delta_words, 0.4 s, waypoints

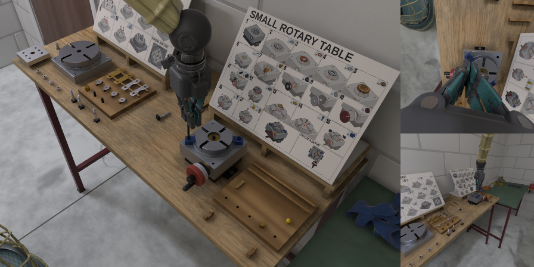R -21 608 654, -1 100 0, 86 0 51, 4. Base. Camera 1650, 0 71 70, 100 0 0

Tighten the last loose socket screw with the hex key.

R right 1 down 4 near 1 tipaway 0 close 4 B500500500
